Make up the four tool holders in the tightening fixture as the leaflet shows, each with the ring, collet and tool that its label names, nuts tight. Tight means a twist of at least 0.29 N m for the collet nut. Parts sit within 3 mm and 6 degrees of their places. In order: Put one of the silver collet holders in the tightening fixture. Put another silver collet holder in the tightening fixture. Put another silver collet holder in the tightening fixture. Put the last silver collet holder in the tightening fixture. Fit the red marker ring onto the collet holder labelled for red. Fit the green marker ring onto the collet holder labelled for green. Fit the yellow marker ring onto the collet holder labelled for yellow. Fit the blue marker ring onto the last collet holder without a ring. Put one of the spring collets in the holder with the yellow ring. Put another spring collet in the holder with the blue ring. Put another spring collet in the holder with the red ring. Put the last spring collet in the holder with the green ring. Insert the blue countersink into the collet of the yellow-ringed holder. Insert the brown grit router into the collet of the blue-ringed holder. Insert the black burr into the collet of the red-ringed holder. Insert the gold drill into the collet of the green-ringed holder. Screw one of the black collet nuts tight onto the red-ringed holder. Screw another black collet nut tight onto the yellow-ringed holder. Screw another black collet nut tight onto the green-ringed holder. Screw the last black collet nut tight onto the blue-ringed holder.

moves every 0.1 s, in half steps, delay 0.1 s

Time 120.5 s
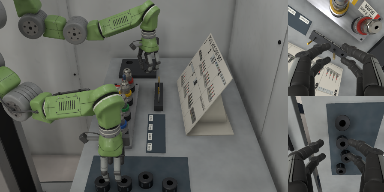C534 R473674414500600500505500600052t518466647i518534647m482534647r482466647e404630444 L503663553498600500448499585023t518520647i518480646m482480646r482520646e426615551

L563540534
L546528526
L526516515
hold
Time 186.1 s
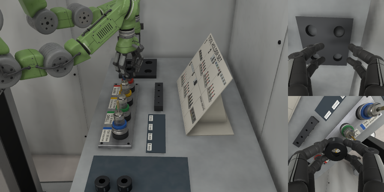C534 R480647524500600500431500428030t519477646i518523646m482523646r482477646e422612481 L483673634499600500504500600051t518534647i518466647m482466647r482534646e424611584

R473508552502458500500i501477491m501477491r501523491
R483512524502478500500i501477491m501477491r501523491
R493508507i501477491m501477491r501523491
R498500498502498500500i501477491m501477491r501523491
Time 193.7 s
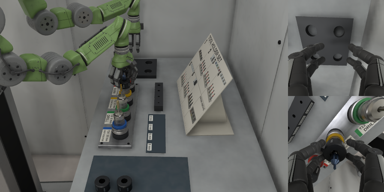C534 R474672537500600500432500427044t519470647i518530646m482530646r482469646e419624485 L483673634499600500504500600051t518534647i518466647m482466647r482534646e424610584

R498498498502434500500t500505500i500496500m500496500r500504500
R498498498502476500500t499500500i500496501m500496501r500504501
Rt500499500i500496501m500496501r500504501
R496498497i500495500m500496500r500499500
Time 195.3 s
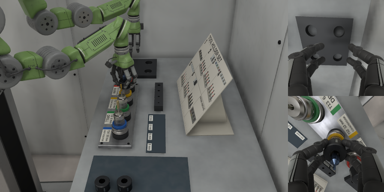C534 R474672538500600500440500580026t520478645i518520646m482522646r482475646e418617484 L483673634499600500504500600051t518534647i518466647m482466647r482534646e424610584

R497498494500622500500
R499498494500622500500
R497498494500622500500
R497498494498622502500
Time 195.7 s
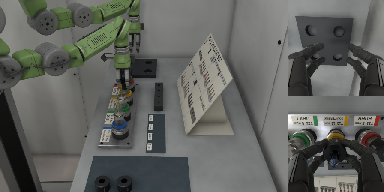C534 R474672538500600501514499599026t520478645i518520646m482522646r482475646e418615483 L483673634499600500504500600051t518534647i518466647m482466647r482534646e424610584

R497498494498622502500
R497498494500622500500
R495498495500622500500e502488502
R495498495500622502500
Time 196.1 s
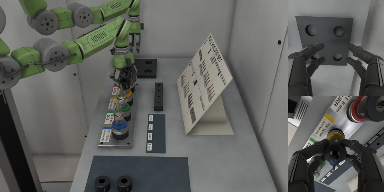C534 R474672538500600501586499551026t520478645i518520646m482522646r482475646e418610483 L483673634499600500504500600051t518534647i518466647m482466647r482534646e424610584

R495498495500622502500
R496498497498622502500t498523490i501462479m501461479r501539480
R494498497498612502500t499517494i501472487m501471487r501529488e503494504 Le503498504
R494498497500576500500t499505499i500491498m500491498r500509498
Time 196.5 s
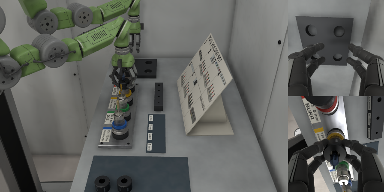C534 R474672537500600500591500458027t520477645i518520646m482522646r482475646e418607484 L483673634499600500504500600051t518534647i518466647m482466647r482534646e424610584

R496498497500538500500t500499500i500501500m500501500r500499500
R496498497t500499500i500501500m500501500r500499500
R496498497500492500500t500499500i500501500m500501500r500499500
R496498497500446500500t500498500i500501500m500501500r500498500
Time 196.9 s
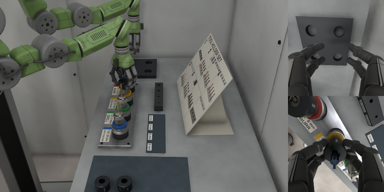C534 R474672537500600500582500443032t521475646i518523647m482524647r482472647e418607483 L483673634499600500504500600051t518534647i518466647m482466647r482534646e424610584

R496500497500400500500t499494500i500506500m500507500r500495500
R498500498500380500500t498493500i500508499r500496500
R498498498500378500500i500506499r500498500
R498496498500378500500t499499500
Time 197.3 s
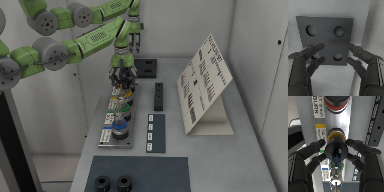C534 R474672537500600500600500509046t519469646i518530647m482530647r482469647e417609483 L483673634499600500504500600051t518534647i518466647m482466647r482534646e424610584

R498498498500378500500i500501500
R498500498500378500500t500501501i500499500
R498500498500378500500
R498500498500378500500
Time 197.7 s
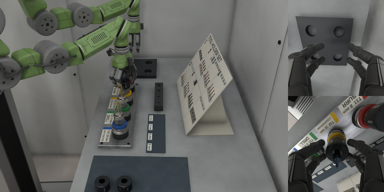C534 R474672537500600500555500583048t519469646i518532646m482531647r482469647e418612484 L483673634499600500504500600051t518534647i518466647m482466647r482534646e424610584

R498498498500378500500
R497498496500378500500
R498498498502380500500
R498498498502380500500
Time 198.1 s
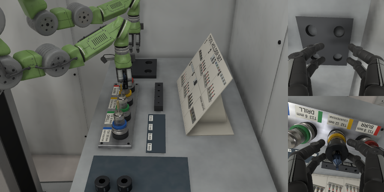C534 R474672537500600500470500595047t519469647i518532646m482531647r482469647e418615484 L483673634499600500504500600051t518534647i518466647m482466647r482534646e424610584

R498498498500378498500
R497500496500378498500
R497500496500378500500
R497498496500378500500
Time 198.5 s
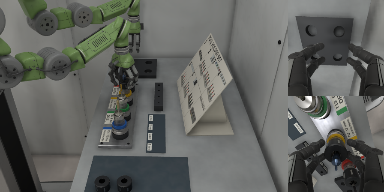C534 R474672537500600500407500537047t519469647i518532646m482531647r482469647e418619484 L483673634499600500504500600051t518534647i518466647m482466647r482534646e424610584

R498498498500378500500
R498498498500378498500
R498498498502378498500t500504500i500497500m500496500r500503500
R498498498502378500500t500506500i500495500m500495500r500505500
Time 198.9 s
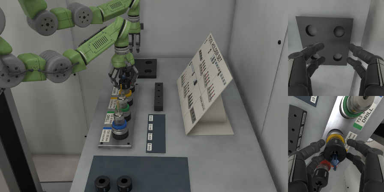C534 R474672537500600500413500450047t519469647i518532646m482531647r482469647e418622484 L483673634499600500504500600051t518534647i518466647m482466647r482534646e424610584

R498498498500390500500t500506500m500495500r500505500
R498498498500434500500t500503500i500495500m500495500r500501500
R497500496500476500500t500500499i500495500m500495500r500499500
Rm500495500
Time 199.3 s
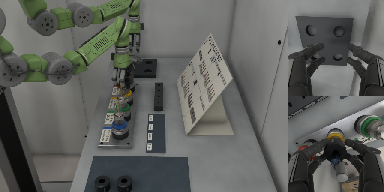C534 R474672537500600500460500408036t519474647i518525646m482525647r482471647e419624485 L483673634499600500504500600051t518534647i518466647m482466647r482534646e424610584

Ri500496500m500498500
Ri500496500m500501500
Rt499500500i500495500m500501500
R498498500500532500500t499505499i500493498m500491497r500509498
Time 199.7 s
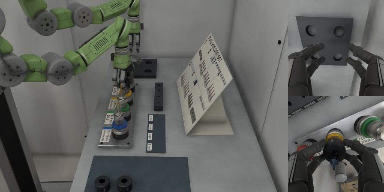C534 R474672537500600500460500409034t519472646i518522647m482524647r482470647e419624485 L483673634499600500504500600051t518534647i518466647m482466647r482534646e424610584

R498498500500580500500t500517495i500478491m500475490r500525492
R498498498500610500500t500526490i500467483m500465483r500535485
R498498498500620500500t500528488i500463479m500461479r500538482
R498496498500622500500i500463480
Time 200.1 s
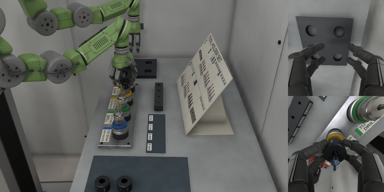C534 R474672537499600500416500446029t519475646i518520646m482521646r482474646e419622484 L483673634499600500504500600051t518534647i518466647m482466647r482534646e424610584

R497496496500622500500t499526489m500462480
R499496496500622500500
R499496496500622500500r500537483
R499496496498622500500
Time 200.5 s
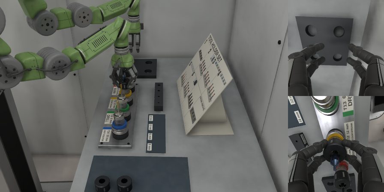C534 R474672538500600501405499532028t519476645i518520646m482521646r482474646e418619484 L483673634499600500504500600051t518534647i518466647m482466647r482534646e424610584

R499496496498622500500
R499496496500622500500e502488502
R497496494500622500500
R497496494500622500500
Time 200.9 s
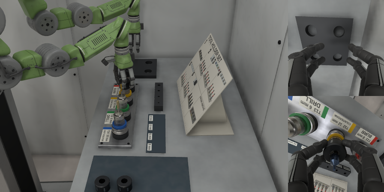C534 R474672538500600501465499594028t519476646i518520646m482521646r482474646e418615484 L483673634499600500504500600051t518534647i518466647m482466647r482534646e424610584

R497496494498622500500
R497496494498622500500
R497496494498622502500
R495496495500622502500
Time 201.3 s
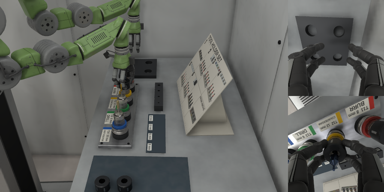C534 R474672538500600501551499586028t519476645i518520646m482521646r482475646e417612483 L483673634499600500504500600051t518534647i518466647m482466647r482534646e424610584

R495496495500622500500
R495496495498622500500
R495496495498622502500e505492505 Le504498503
R496496497500622502500
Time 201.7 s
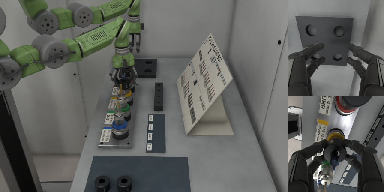C534 R474672537500600500599500514028t519476645i518520646m482521646r482475646e417607483 L483673634499600500504500600051t518534647i518466647m482466647r482534646e424610584

R494496497500622502500t500524490i500465482m500463481r500535484
R496496497500596500500t500512496i500482493m500481493r500518494
R496496497500554500500t499500500i500499500m500500501r500500501
R494496499500522502500t499499500i500501500m500501500r500499500
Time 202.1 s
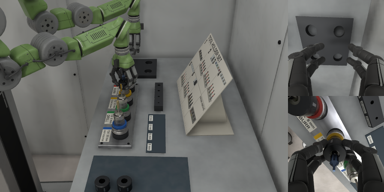C534 R474672537501600500581500442029t519475646i518521646m482521646r482474646e417605483 L483673634499600500504500600051t518534647i518466647m482466647r482534646e424610584

R496498499t500499500i500501500m500501500r500499500
R496498497500470500500t500499499i500501499m500501499r500499499
R496498497500422500500t500497500i500502500m500502500r500497500
R496500497500388500500t500495500i500507500m500508500r500496500
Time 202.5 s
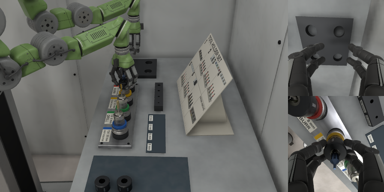C534 R474672537500600500587500450037t519472646i518526646m482524646r482472646e418604483 L483673634499600500504500600051t518534647i518466647m482466647r482534646e424610584

R498498498500378500500t499495501i500506500m500507500r500497500
R498500498500378500500t500498501i500506500r500499500
R498498498500378500500i500502500
R498498498500378500500t500501500i500499500
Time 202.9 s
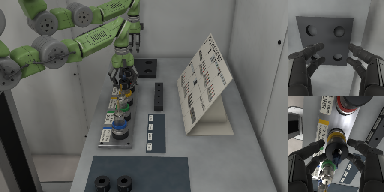C534 R474672537500600500589500545049t519468647i518533646m482531646r482469646e418609484 L483673634499600500504500600051t518534647i518466647m482466647r482534646e424610584

R498500498500378500500
R498500498502378500500
R498498498502380500500
R497498496500380498500
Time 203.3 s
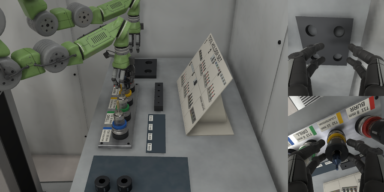C534 R474672537500600501531500595047t519469646i518531647m482531646r482469646e418611484 L483673634499600500504500600051t518534647i518466647m482466647r482534646e424610584

R498498498500378498500
R498498498500378500500
R498498498500378500500
R497500496500378500500
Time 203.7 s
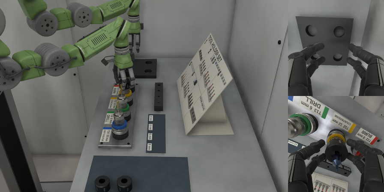C534 R474672537500600500446500584047t519469646i518531647m482531646r482469646e418615484 L483673634499600500504500600051t518534647i518466647m482466647r482534646e424610584

R498498498500378500500
R500498498500378498500
R498498498502378498500
R498498498500380500500
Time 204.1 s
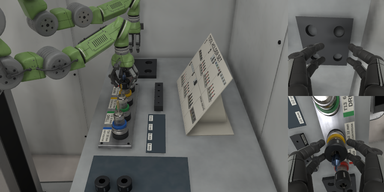C534 R474672537500600500401500511047t519469646i518531647m482531646r482469646e418618484 L483673634499600500504500600051t518534647i518466647m482466647r482534646e424610584

R497498496500380500500
R498498498500378500500t500505500i500495500m500496500r500504500
R497500496500378500500
R498498498500408500500t500505500i500495500m500496500r500504500
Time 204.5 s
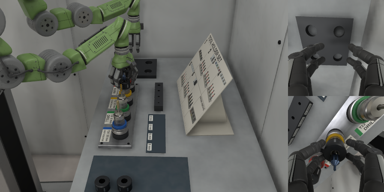C534 R474672537500600500429500429042t519471646i518529647m482530646r482471646e418621484 L483673634499600500504500600051t518534647i518466647m482466647r482534646e424610584

R498498498502458500500t499500500i500495500m500496500r500499500
Rt500499500i500495500m500496500
R496500497500500498500i500495500m500496500
Ri500500501m500496500
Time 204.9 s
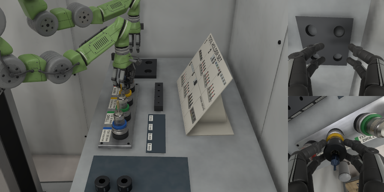C534 R474672537500600500453500412036t518472647i518523647m482525646r482470646e418623484 L483673634499600500504500600051t518534647i518466647m482466647r482534646e424610584

R498498498500500500500i500501500m500496500
Rm500496500e507532505
Rt500507498i500489496m500491497r500509498
Rt500518494i500473489m500476490r500525492
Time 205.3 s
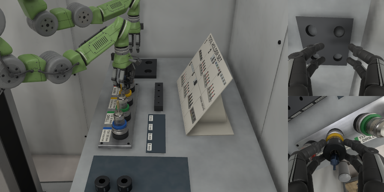C534 R474672537500600500453500412037t519472647i518524647m482523647r482470646e419623484 L483673634499600500504500600051t518534647i518466647m482466647r482534646e424610584

Rt500527489i500462481m500464481r500537484
R498498498500528500500t500520493i500471488m500472488r500528490
R498498498500570500500t499520493i500471488m500472488
R498498498500598500500t499518494i500473489m500474489r500525491
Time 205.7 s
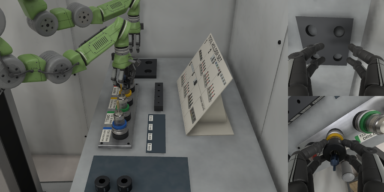C534 R474672537500600500434500425029t520475645i518520646m482520645r482474645e418622484 L483673634499600500504500600051t518534647i518466647m482466647r482534646e424610584

R500498498500606500500t499519493i500471487m500472488r500527490
R500498498500608500500t499522492i500468485m500469485r500531488
R499498496500608500500t499525490i500464482m500465482r500535485
R499498496500608500500t499526489i500463480m500464480r500536483
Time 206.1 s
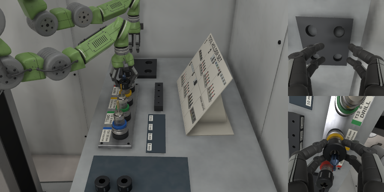C534 R474672538500600500401500483029t519475645i518520646m482520645r482474645e418619484 L483673634499600500504500600051t518534647i518466647m482466647r482534646e424610584

R499498496500608500500r500536484
R499498496500608500500m500464481
R499498494500608500500
R499498494500608500500
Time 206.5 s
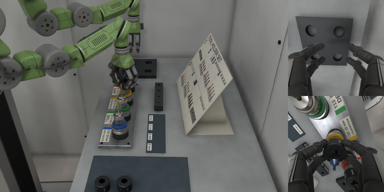C534 R474672538500600501419499558029t519476645i518520646m482520645r482475645e418616484 L483673634499600500504500600051t518534647i518466647m482466647r482534646e424610584

R497498494498608500500
R497498494498608500500e503488504
R497498494498608500500
R497498494500608500500
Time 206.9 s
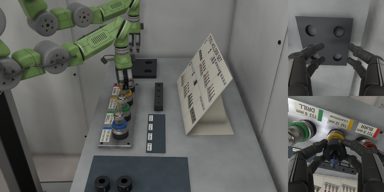C534 R474672538500600501484499599029t519476645i518520646m482520645r482475645e418613484 L483673634499600500504500600051t518534647i518466647m482466647r482534646e424610584

R497498494500608500500
R497498494498598500500
R495498495498584500500
R495498495500574500500
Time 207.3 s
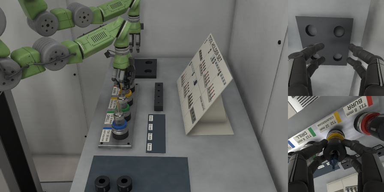C534 R474672538500600501555499584029t520476645i518520646m482520645r482475645e418609484 L483673634499600500504500600051t518534647i518466647m482466647r482534646e424610584

R495498495500572502500
R495498495498572502500e504492503
R495498495498572500500e503506504 Le503498504
R493498495498570500500
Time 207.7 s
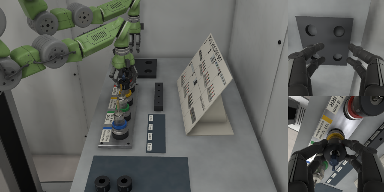C534 R474672538500600501590500544029t520476645i518520646m482520645r482475645e418607483 L483673634499600500504500600051t518534647i518466647m482466647r482534646e424610584

R493498495500570502500
R495498495500570502500
R495498495500572502500
R494498497498572500500
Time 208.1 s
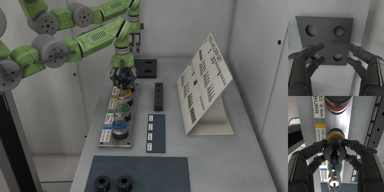C534 R474672537500600501600500495029t520476645i518520646m482520645r482475645e417607483 L483673634499600500504500600051t518534647i518466647m482466647r482534646e424610584

R494498497498572500500
R496498497500562502500
R498498498500494500500
Rt499525490i501463481m501463481r501535484
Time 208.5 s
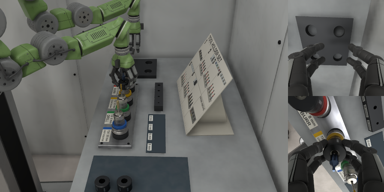C534 R474672537500600500589500455028t519476645i518520646m482521645r482475645e418604484 L483673634499600500504500600051t518534647i518466647m482466647r482534646e424610584

Ri501463480m501464481r501536483
R496498497
Ri501463480m501464481r501536483
Rt499521492i501467484m501469485r501531487
Rt499509497i501485495m501486495r501514496
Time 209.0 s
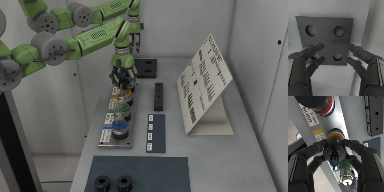C534 R474672537501600500594499466028t520476645i518520646m482520645r482475645e418605484 L483673634499600500504500600051t518534647i518466647m482466647r482534646e424610584

R496496497t500499500i500500501m500500501r500500501e504504501
Rt500499500i500501500m500501500r500499500
R496494497500500502500i500499500m500499500r500501500
R496480497i500499499m500499499r500500499
R498462498t500498500i500501499m500501499r500498500
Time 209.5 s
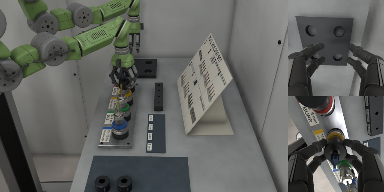C534 R474672537500600500594500466034t520474646i518524647m482523646r482473646e418605484 L483673634499600500504500600051t518534647i518466647m482466647r482534646e424610584

R498434498t499492500i500510499m500511499r500491500
R496414497t499490501i500511499m500513500r500492501
R498408498t499495501i500509500m500509501r500496501
R500414498i500503501
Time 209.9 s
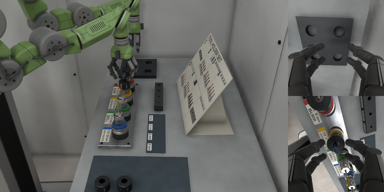C534 R474657537500600500594500466052t519465646i518533646m482533646r482466646e418597484 L483673634499600500504500600051t518534647i518466647m482466647r482534646e424610584

R503434490500496500500
R509456477500490500500i500499500
R522482451498478500500
R535498427498466500500
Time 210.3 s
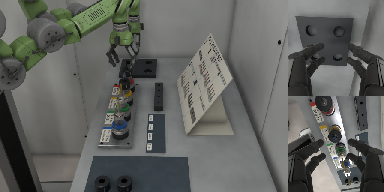C534 R475646535501600501595500470052t519466647i518534647m482534647r482466647e418592483 L483673634499600500504500600051t518534647i518466647m482466647r482534646e424610584

R540514404500456500500
R542522390500450500500
R537528384500446500500
R533530385500444500500
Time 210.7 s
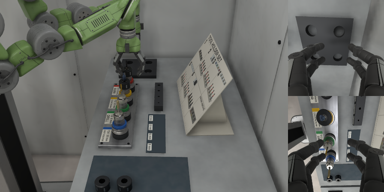C534 R483648517500600501600500499052t519466647i518534646m482534647r482466647e419596474 L483673634499600500504500600051t518534647i518466647m482466647r482534646e424610584

R527530381498444500500
R522528380498444498500
R514528379498444498500
R508530378498444500500
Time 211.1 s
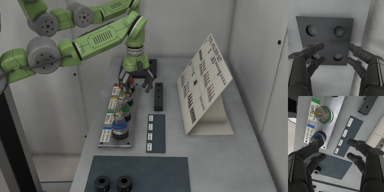C534 R490654492500600501592500539052t519466647i518534646m482534647r482466647e418603465 L483673634499600500504500600051t518534647i518466647m482466647r482534646e424610585

R502530377498442500500
R496530377500442498500
R488532381500444498500
R482536381498444500500
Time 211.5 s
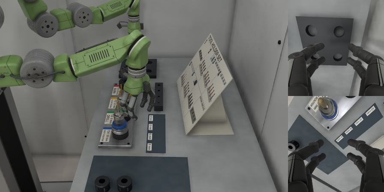C534 R491662463500600501564499577052t519466647i518534646m482534647r482466647e414611454 L483673634499600500504500600051t518534647i518466647m482466647r482534646e424610585

R476540384498446500500
R472542385498446498500
R467550389498448498500
R464556394498452500500
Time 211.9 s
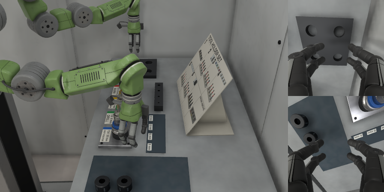C534 R487669442500600501534499594052t519466647i518534646m482534647r482466647e411617449 L483673634499600500504500600051t518534647i518466647m482466647r482534646e424610585

R465564408498458500500
R470570425498466498500
R480566452498478498500
R489554475498488498500
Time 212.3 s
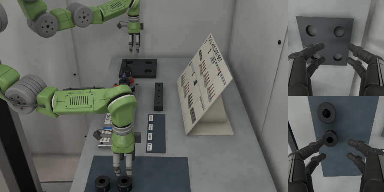C534 R480682423500600501504499600052t519466647i518534646m482534647r482466647e407626445 L483673634499600500504500600051t518534647i518466647m482466647r482534646e424610585

R495532493
hold
R498500500498500500500
hold
